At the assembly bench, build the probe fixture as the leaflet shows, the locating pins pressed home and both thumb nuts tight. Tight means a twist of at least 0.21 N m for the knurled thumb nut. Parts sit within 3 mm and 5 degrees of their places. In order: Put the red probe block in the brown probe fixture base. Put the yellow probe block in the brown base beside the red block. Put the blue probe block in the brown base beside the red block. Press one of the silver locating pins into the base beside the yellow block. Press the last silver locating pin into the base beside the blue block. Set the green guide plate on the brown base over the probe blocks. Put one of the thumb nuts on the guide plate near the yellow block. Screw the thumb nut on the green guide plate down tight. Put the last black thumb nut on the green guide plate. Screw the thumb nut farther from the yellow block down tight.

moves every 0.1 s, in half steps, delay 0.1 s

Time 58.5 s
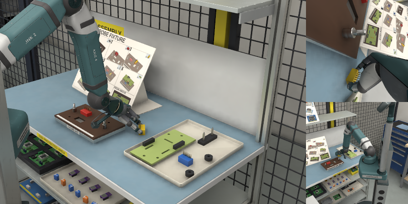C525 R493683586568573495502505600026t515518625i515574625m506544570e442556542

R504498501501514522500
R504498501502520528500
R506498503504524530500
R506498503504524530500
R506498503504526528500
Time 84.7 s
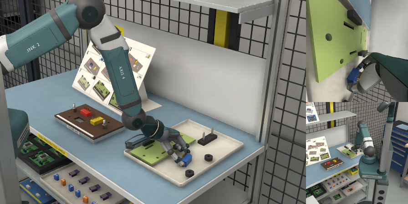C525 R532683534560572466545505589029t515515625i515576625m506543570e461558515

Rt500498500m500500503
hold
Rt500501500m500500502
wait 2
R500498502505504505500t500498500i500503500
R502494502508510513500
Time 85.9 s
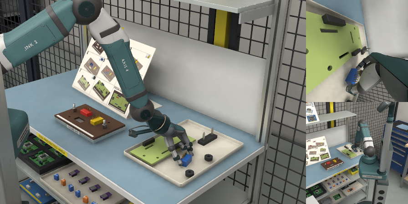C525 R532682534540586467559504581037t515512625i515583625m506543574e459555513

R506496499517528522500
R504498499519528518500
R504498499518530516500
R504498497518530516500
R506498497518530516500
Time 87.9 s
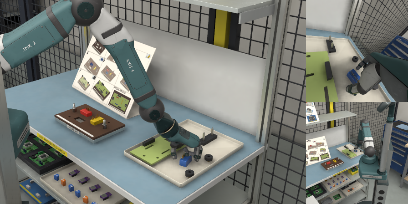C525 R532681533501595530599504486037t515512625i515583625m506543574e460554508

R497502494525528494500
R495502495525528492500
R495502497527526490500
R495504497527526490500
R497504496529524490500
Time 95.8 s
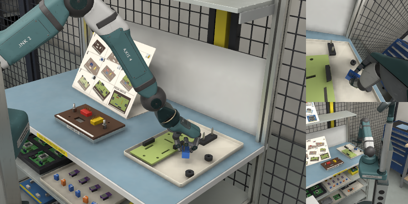C525 R531670533497597524600505492009t515530624i516564625m507544567e454546507

R446460536500490502500
R424480551500486502500m500500497
R410494563500482500500
R404500566500480500500
R402500566500480502500m500501499
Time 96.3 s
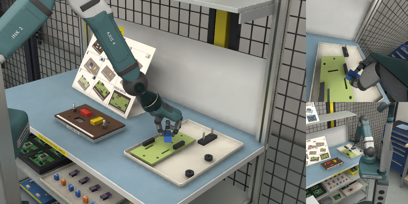C525 R512664546494597523600505505009t515530624i516564625m507544564e444538512

R402500568500480502500
R402500568500478500500
R403500570500476500500
R401500570500476502500
R401500570500476502500
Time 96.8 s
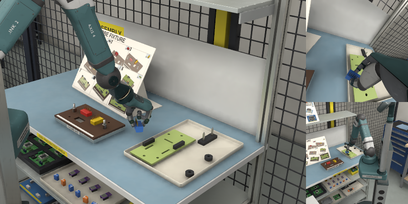C525 R490664561490597522597505523009t515530624i516564625m507545563e437534518

R398500569500474502500
R400500568500472500500
R401500570502472500500
R399500571502472502500
R401500570500472502500
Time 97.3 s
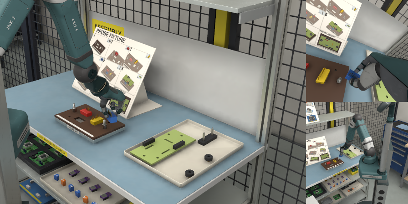C525 R466664577485597519589505545009t515530624i516564625m507545563e427532525

R399500571500472502500
R399500571500472502500
R400502568500472502500
R415514558500476500500
R437532543502482500500
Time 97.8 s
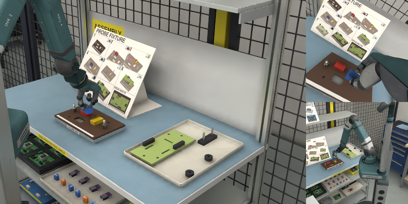C525 R440665595480597514574506567009t515530624i516564625m507545563e415532535

R463542527t503513497i502486496
R482544513500496502500
R492532503
hold
hold
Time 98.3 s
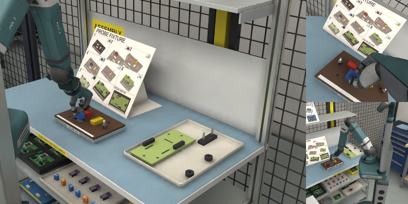C525 R435674598479597513571506570009t517530624i516564625m507545563e416539543

R500500500t500513496
hold
R500502500502498498500
R500506500501496496500
R502510498501494494500
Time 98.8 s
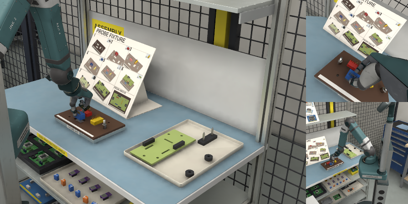C525 R435674598480597514570504571009t517530624i516564625m507545563e417539544

R502510500
R500510500500498498500
R500512500
R500512500
R500510500
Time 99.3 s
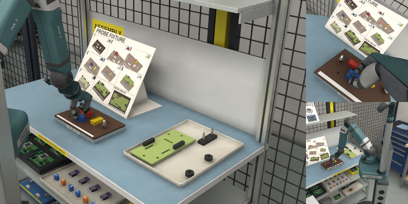C525 R436678598482597513568503573009t517530624i516564625m507545563e418542546

R500508500
hold
hold
R500500500
hold
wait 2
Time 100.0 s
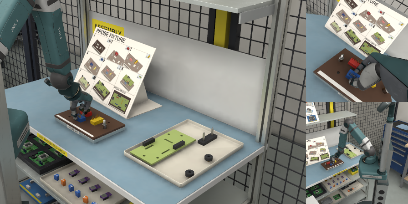C525 R436678598482597513568503573009t517530624i516564625m507545563e418542546

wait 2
Rt500507498i501493498
Rt500499500i500499500
Rt500498500i500502500
Rt500497500i500503500
Ri500503500
hold
Rt500499500m500499504
Rt499499500i500501500m500499506
R500492500m500500506
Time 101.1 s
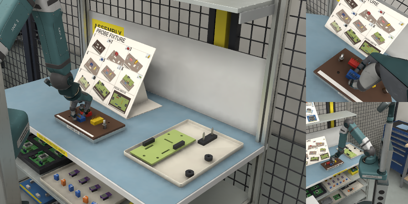C525 R436678598482597513568503573015t516526624i516568625m507544564e418542546

R500476500t499499500m499500506
R504452497502500498500m500500502
R512424496504502497500m500500502
R531422490511506492500t500501500i500498500m500500503
R558442480518510485500t500507499i500493499m500500502
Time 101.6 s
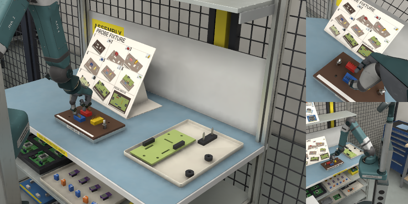C525 R437669598483597515569501573016t516525624i516569625m507543571e415535539

R577468473524512481500t500502500i500497500m500500502
R585486474525514476500t500507499i501493498m500500499
R585494472525516476500t499498501i499502501m500500501
R585498470525516474500i499503501
R587498470522516473500
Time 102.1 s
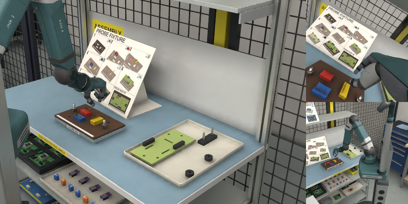C525 R457660592504593536575473561009t515530624i516564625m507543573e424535534

R593498469520516471500i500501500
R599498470517516473500
R605500467513518476500
R606500467505518481500
R609500469500516486500
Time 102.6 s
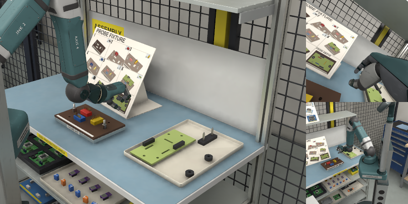C525 R480659585528584547573450546013t515527625i515566626m507543574e435543534

R609500469495516491500
R609502469490514497500
R611502471482514504500
R611502471479512511500
R609500471476512517500
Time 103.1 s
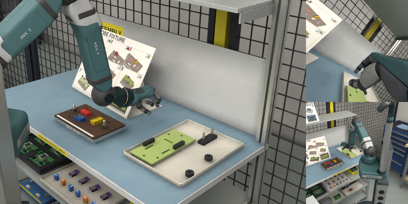C525 R508659578538585537576449540013t515527625i515566626m507543574e445546528

R607502471475510524500
R605502473473508526500
R605502473476508528500
R605504473476506528500
R601512474478504527500
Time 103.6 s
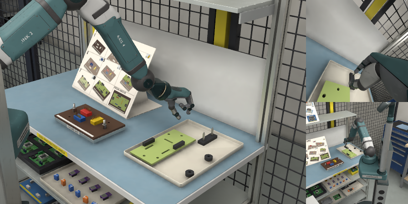C525 R537661570519597513588477541013t515527625i515566626m507543574e453551521

R580520479483504523500
R544528486492502513500
R515524494
hold
R500504498
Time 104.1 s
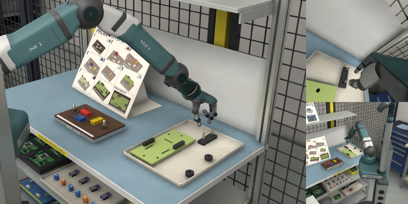C525 R550666566505600502591494541013t515527625i515566626m507543574e459560521

hold
R500500498500500500500
R500506500
R500518500
R500534500t500504499i500497499
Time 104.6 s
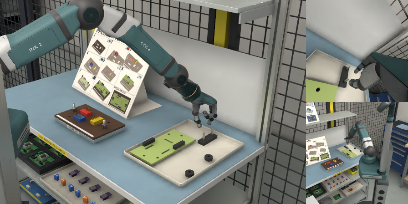C525 R550667565506600502591494541013t515527625i515566626m507543574e460561521

R502546498t501508498i501493498m500500498
R500546498t500502500i500498500m499500500
R500536500t500504499i500497499m500500499
R500522500t500504499i500496499m500500497
Rt500500501i500500501m500500501
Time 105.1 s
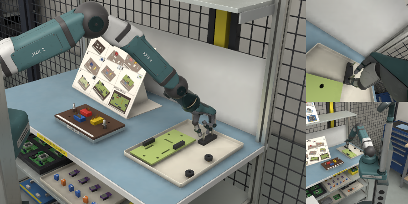C525 R550677565506600502591494541006t515532624i516562625m506543573e462567522

Rt500499500i500501500
Rt500497501i500502501
Rt500502500i500498500
Rt500503501i500498501
Rt500504500i500496500
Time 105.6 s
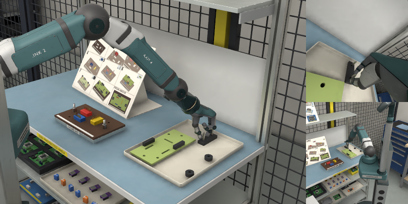C525 R550678565506600502591494541004t515533624i516561625m506543574e463568522

Rt500504500i500496500
Rt500504500i500495500
Rt500504500i501495500
Rt500502499i500498499
Rt500505497i501494497m500500498
